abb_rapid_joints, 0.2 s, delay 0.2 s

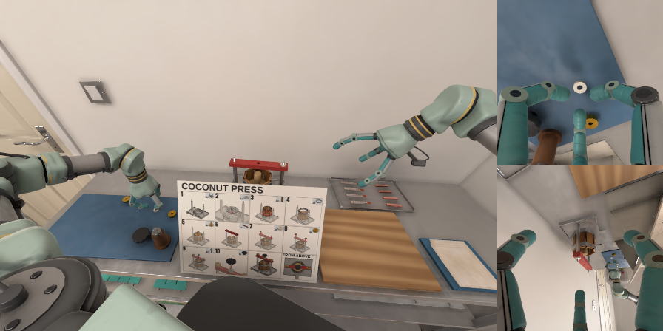R joints 90 23 -75 60 -101 99 37, 629 -63 285, 0 56 -83, -86 42 28, 130, tips 0 -73 147, 63 36 147, -63 36 147. L joints 75 87 -99 94 -114 77 7, 346 578 44, 0 0 -100, 93 37 0, 30, tips 0 23 132, 20 -12 132, -20 -12 132. Torso joints 440. Base. Head 26 40. Camera 102 39 635, 69 33 -65, 44 -90 0
T_ROB_R: MoveAbsJ [90.0,23.1,-74.5,60.1,-101.2,99.1,37.2], vmax, fine, tool0;
T_ROB_R: g_MoveTo 129.6;
T_ROB_R: Set_thumb [0.0,-73.0,146.7];
T_ROB_R: Set_index [62.7,36.3,147.1];
T_ROB_R: Set_middle [-63.3,36.3,146.9];
T_ROB_L: MoveAbsJ [74.7,87.0,-98.9,93.8,-114.3,77.3,7.0], vmax, fine, tool0;
T_ROB_L: g_MoveTo 30.4;
T_ROB_L: Set_thumb [0.0,23.1,132.4];
T_ROB_L: Set_index [20.1,-11.6,132.4];
T_ROB_L: Set_middle [-20.0,-11.8,132.3];
Set_torso [440.2];
Set_base [0.0,0.0,0.0];
Set_head [25.8,40.1];

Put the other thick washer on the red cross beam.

T_ROB_R: g_MoveTo 129.3;
T_ROB_R: Set_thumb [0.0,-73.3,146.0];
T_ROB_R: Set_index [62.5,36.5,146.7];
T_ROB_R: Set_middle [-62.7,36.6,146.8];
T_ROB_L: MoveAbsJ [70.5,84.7,-100.4,91.2,-112.1,70.3,9.4], vmax, fine, tool0;
T_ROB_L: g_MoveTo 30.1;
T_ROB_L: Set_index [19.7,-11.8,132.6];
T_ROB_L: Set_middle [-19.6,-11.3,132.5];
Set_base [0.0,-0.1,0.0];
